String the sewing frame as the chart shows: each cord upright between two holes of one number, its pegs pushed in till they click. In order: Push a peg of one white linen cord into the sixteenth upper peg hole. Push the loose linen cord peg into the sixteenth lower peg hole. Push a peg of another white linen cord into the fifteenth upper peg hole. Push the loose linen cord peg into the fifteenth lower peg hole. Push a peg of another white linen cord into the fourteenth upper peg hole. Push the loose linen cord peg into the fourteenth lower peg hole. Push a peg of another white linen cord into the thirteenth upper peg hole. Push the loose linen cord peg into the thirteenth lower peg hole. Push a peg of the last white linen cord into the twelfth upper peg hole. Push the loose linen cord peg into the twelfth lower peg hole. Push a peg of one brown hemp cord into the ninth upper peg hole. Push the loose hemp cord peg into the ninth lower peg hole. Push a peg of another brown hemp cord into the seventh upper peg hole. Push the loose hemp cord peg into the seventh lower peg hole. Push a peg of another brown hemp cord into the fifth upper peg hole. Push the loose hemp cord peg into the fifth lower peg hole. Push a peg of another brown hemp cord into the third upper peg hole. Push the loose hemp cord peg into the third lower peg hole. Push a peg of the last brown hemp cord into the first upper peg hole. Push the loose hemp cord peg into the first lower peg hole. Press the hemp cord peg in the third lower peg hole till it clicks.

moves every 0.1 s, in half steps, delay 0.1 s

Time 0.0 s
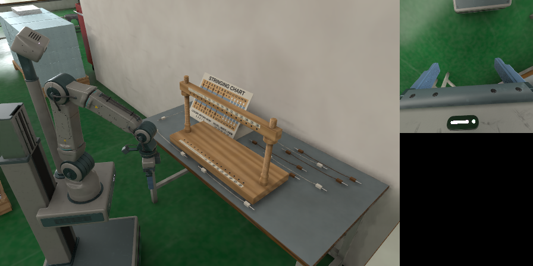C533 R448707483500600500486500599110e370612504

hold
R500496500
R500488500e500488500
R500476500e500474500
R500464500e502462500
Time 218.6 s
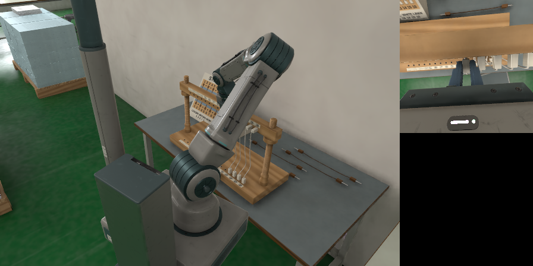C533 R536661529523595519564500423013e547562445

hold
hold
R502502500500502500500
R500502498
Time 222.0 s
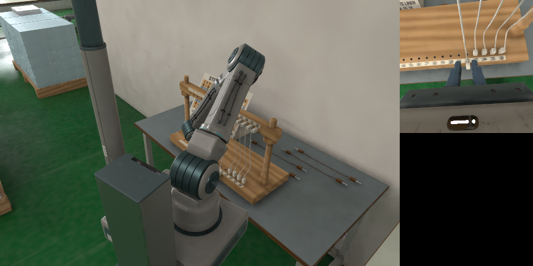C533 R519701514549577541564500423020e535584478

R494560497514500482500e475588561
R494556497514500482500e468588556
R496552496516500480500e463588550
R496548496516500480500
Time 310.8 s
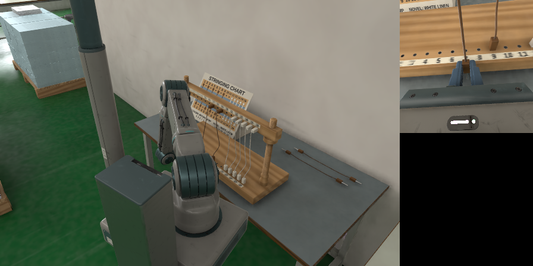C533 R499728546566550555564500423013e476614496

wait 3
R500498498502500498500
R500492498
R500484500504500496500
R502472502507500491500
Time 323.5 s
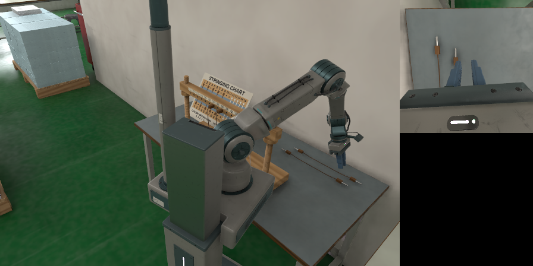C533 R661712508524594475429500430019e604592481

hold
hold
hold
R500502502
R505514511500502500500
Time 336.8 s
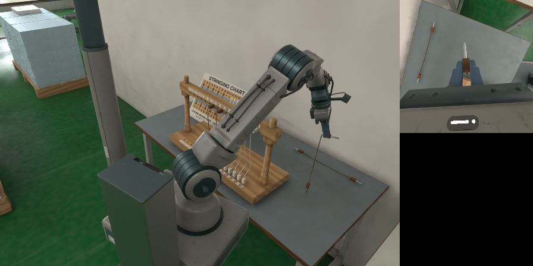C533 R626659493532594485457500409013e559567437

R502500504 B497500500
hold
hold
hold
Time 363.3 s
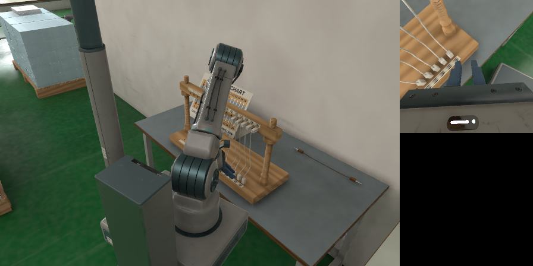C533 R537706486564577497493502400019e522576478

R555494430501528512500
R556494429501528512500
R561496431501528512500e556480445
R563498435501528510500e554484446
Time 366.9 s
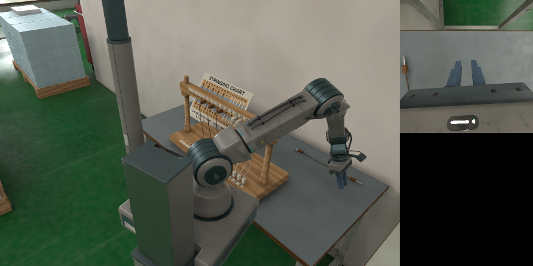C533 R653712482525594476429500429019e595594456

B565500500
B562500500
B555500500
B546500500
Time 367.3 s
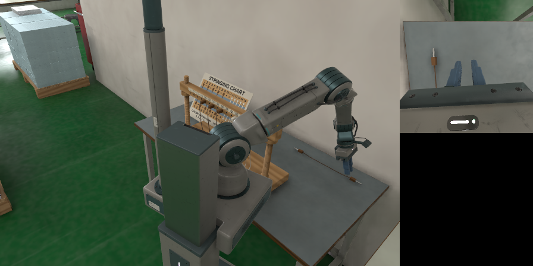C533 R668712504524594476430500429019e610594477

B534500500
B521500500
B509500500
hold
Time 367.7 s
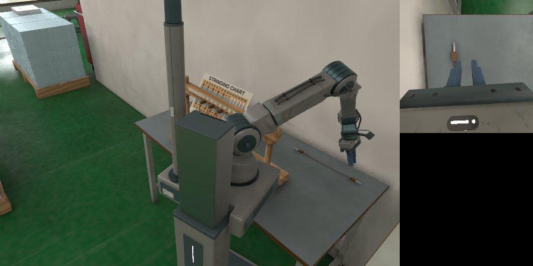C533 R676712515524594476430500429019e616594485

hold
hold
hold
hold
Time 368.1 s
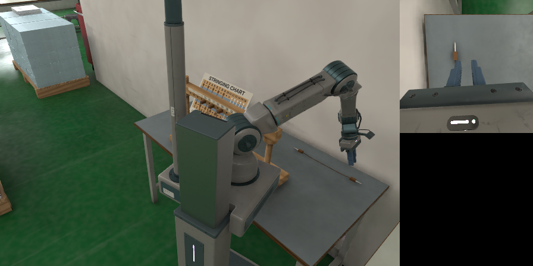C533 R675712514524594476430500429019e616594485

R505508506500502500500
R516522514500504500500
R525542525500508500500
R529554529500510500500e520576518
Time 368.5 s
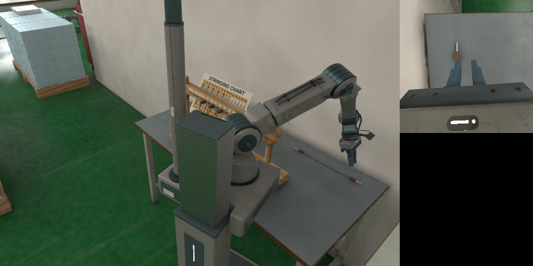C533 R678716517524594475427500431019e618601487

R525558527500510500500e518580516
R520548520500508500500e512566515
R511530513500506500500e505542511
hold
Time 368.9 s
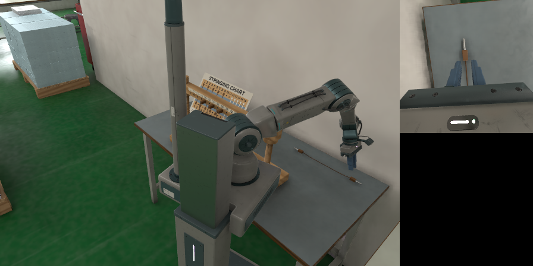C533 R682726521521594473423499436019e621615491

hold
R500500500500500500505
R500506500
R502510498
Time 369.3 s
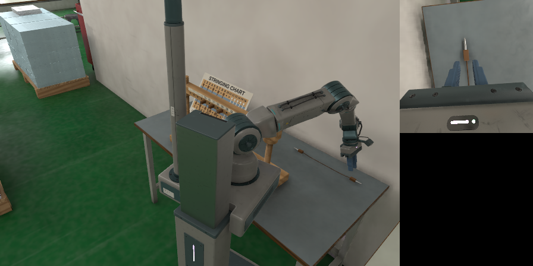C533 R683727522521594473423499436024e621615491

R503518494
R505526491502500498500
R507534491
R509538491
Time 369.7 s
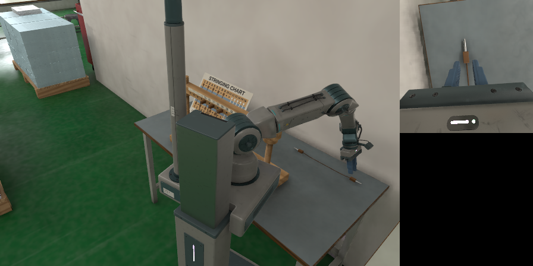C533 R684732520522594474423500436024e621619491

R509536491500498500500
R507532493
R505522493
R502516496
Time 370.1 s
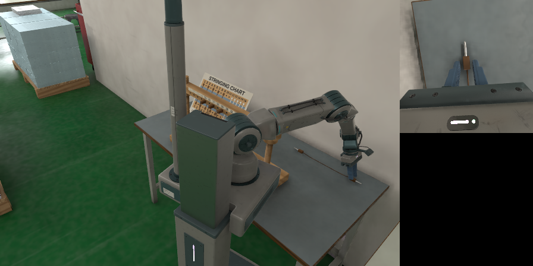C533 R685739518522594474423500436024e622625491

hold
R500502500
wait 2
R500502500
R502504498
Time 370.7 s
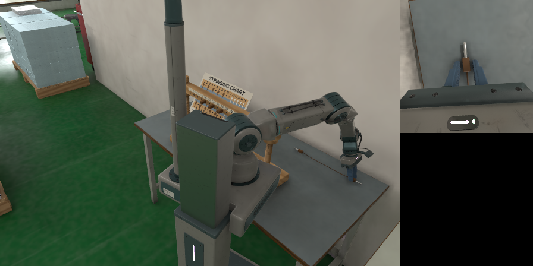C533 R685740518522594474423500436024e622626491

hold
hold
hold
R500500500500500500476
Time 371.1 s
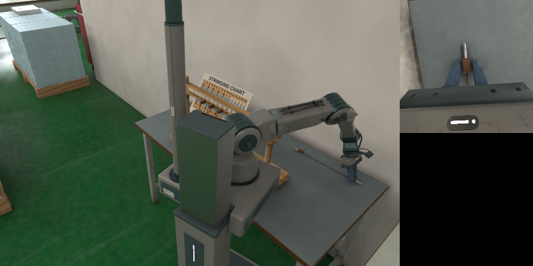C533 R686740518522594474423500436024e622627491

hold
hold
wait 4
R500496500
R500492500
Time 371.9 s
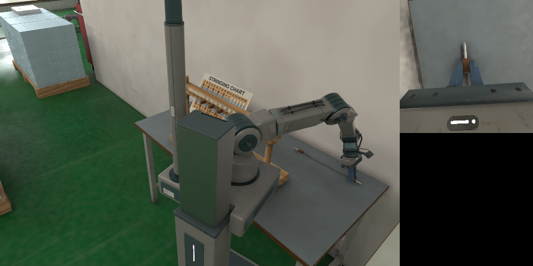C533 R686740518522594474423500436013e622627491

R500484500
R500476502
R498468504
R498462504
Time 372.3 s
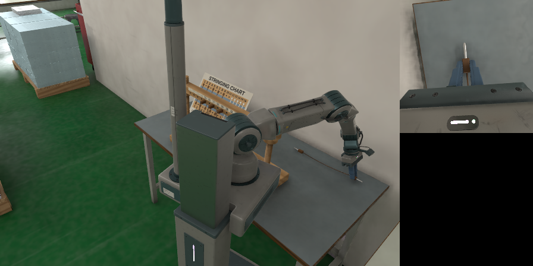C533 R686735518522594474423500436013e622623490

R496452504
R497442506
R497432508
R495426507
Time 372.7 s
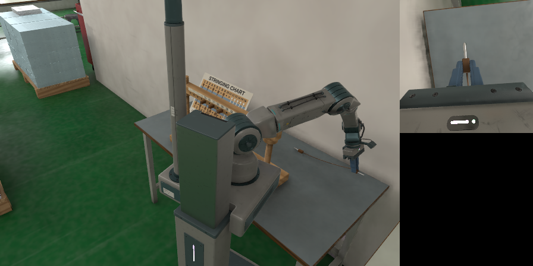C533 R685726519522594474423501436013e621616490

R493422507e490444487
R491418507e488444485
R491418507e487444487
R491418507
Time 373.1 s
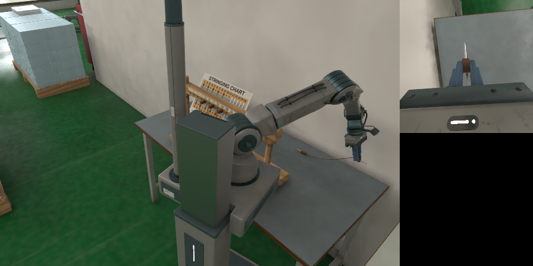C533 R684709521522594474423501436013e619604487

R491420509
R491426511498498500500
R491430511
R491434509500496500500
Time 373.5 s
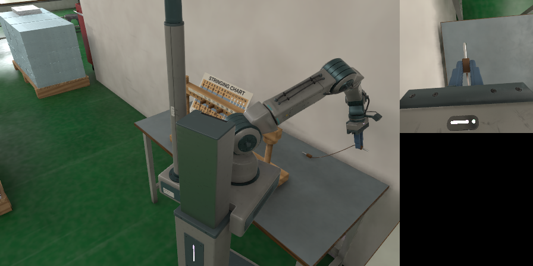C533 R681691523523594474424500435013e614591486

R493438509
R491442509500496502500
R491446511
R493450511500496500500
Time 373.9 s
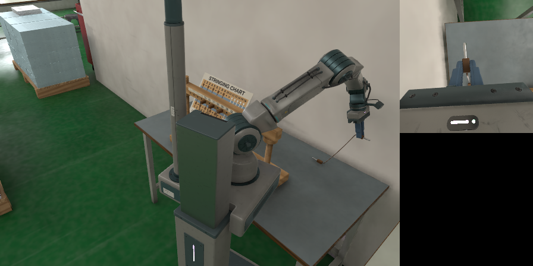C533 R680678525523594475426500433013e611583485

R495454509500494500500
R495456507500494500500
R492458505500496500500
R492460503500494500500e491482489
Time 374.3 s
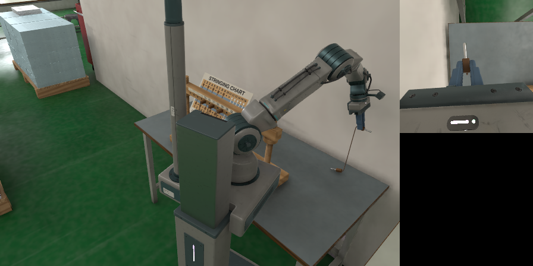C533 R678669527524594476428500430013e608578484

R490466499500494500500
R487470493500494500500
R483474490500494500500
R478480484500492500500
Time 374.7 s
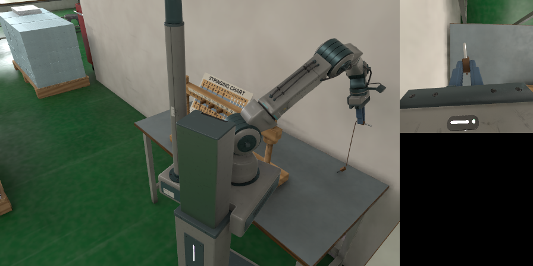C533 R676663526525594477431500427013e606575481

R474484481500492500500
R470488479500492500500
R463490476498492502500
R459494474500492502500
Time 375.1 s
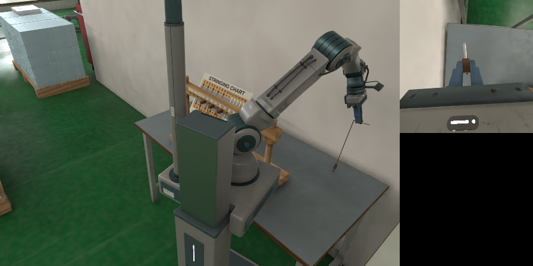C533 R670660522527594478436500423013e601568477

R455496473500492500500
R452496469500492500500
R448498468500492500500
R448498466500492500500
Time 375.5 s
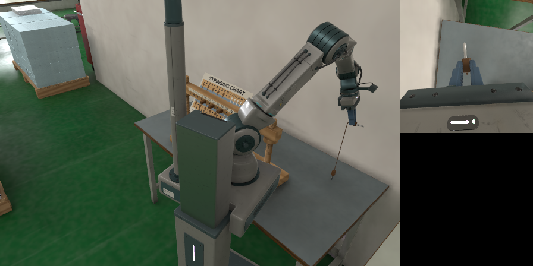C533 R661659516528594480440500420013e595561472

R446500466500492500500
R446500464500492502500e463468472
R446500466500492502500
R446500466500492500500
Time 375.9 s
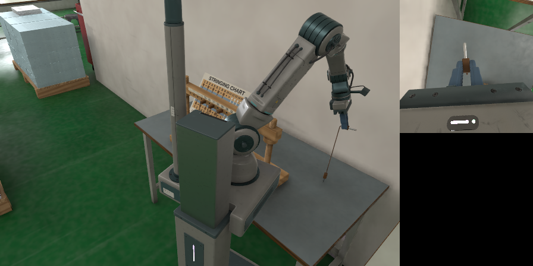C533 R648659507529594482446500416013e584551466

R446500468500492500500
R448498468498492500500
R454498467498492502500
R456500471500492502500
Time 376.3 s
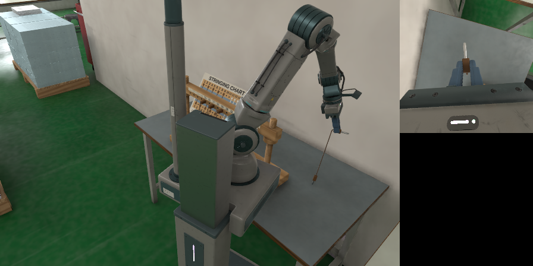C533 R637659501530594483451500413013e574546463

R459500474500494500500
R463500478500494500500
R470500481
R474502483500496502500
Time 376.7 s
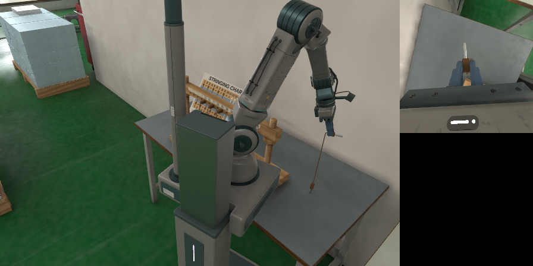C533 R630659496531594485455500411013e568543462

R478500486500496500500
R483500490
R489498495500498500500
R494500497
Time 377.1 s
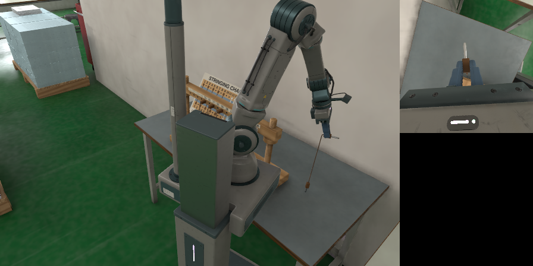C533 R626659493531594485457500410013e562541461

hold
hold
hold
hold
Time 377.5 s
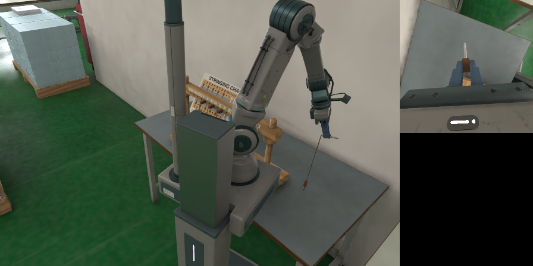C533 R626659493531594485457500410013e562541461

hold
hold
hold
hold
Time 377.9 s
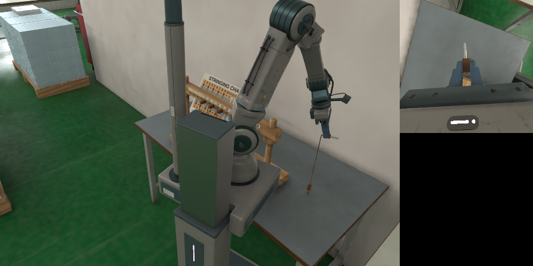C533 R626659493531594485457500410013e562541461

hold
R502500502 B499500500
B498500500
R502500504 B497500500
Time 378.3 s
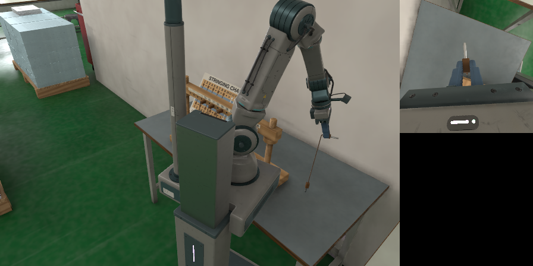C533 R626659493531594485457500410013e562541461

R505500506 B496500500
R507500509 B495500500
R507500509 B494500500
R507498511 B493500500
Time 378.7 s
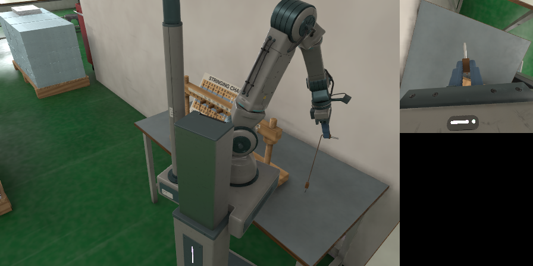C533 R626659493531594485457500410013e563541460

R510498513 B492500500
R510500515 B491500500
R512500515 B490500500
R512500517 B489500501
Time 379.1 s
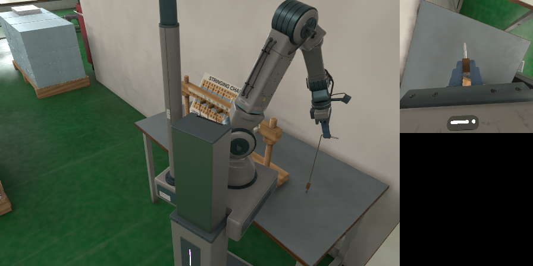C533 R626659493531594485457500410013e563543457

R512500519 B489500501
R514500521 B488500500
R516500520 B487500500
R516498520 B486500500
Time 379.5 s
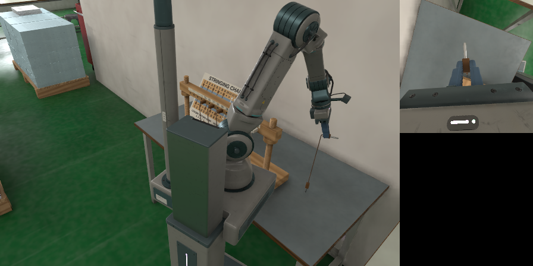C533 R626659493531594485457500410013e564544454

R515498523 B486500500
R517500524e525512503 B485500500
R519500524e527514503 B484500500
R519500524 B484500500
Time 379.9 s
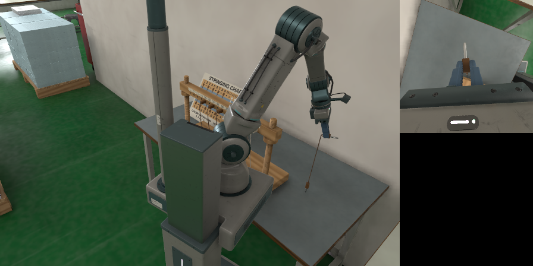C533 R626659493531594485457500409013e565546452

R517500526 B484500500
R519500528 B483500501
R519500528 B483500501
R519500526 B483500501
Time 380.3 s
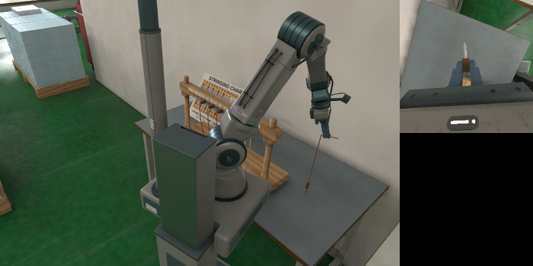C533 R625659493531594485457500410013e566548448

R521500528 B482500500
R521500528 B482500500
R521498528 B482500500
R519500530 B482500500
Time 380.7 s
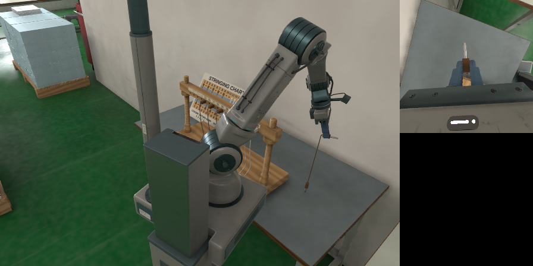C533 R625659493531594485457500409013e566552444

R521500530 B482500500
R519500528 B482500500
R519498528 B482500500
R519500528 B483500501
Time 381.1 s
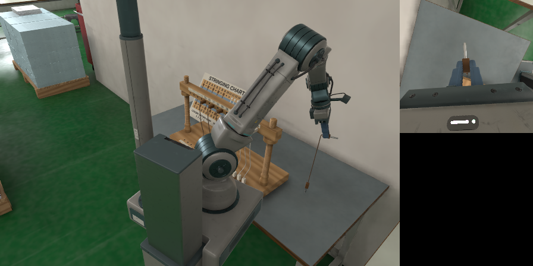C533 R625659493531594485458500409013e566555442

R519500526 B483500501
R519500526 B483500501
R519498526 B483500500
R519500526 B484500500
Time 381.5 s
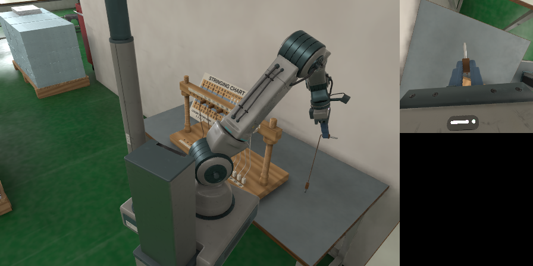C533 R625659493531594485458500409013e565559438

R519502526 B485500500
R519500522 B485500500
R517500522 B486500500
R515498523 B486500500
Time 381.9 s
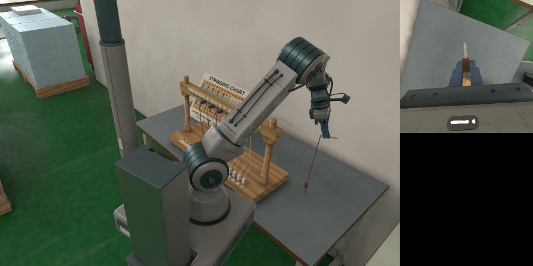C533 R625659493531594486458500409013e564563437

R514500521e515518508 B487500500
R514500519 B487500500
R514500517 B488500500
R512500519 B489500500
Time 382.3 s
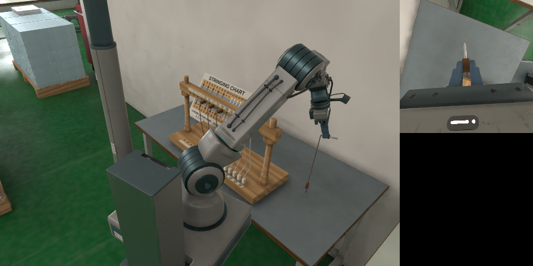C533 R625659493531594485458500409013e564566434

R510500517 B491500500
R510500515 B491500500
R510500513 B492500500
R507498511 B493500500
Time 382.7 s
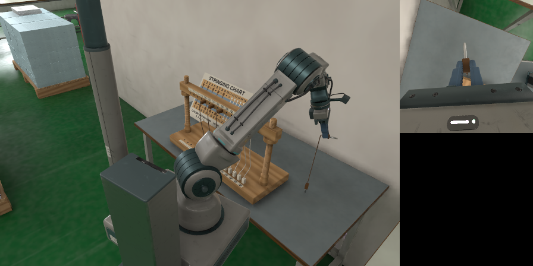C533 R625659493531594486458500409013e563569434

R507500509 B494500500
R507502509 B495500501
R505500506 B496500501
R502498504 B497500500
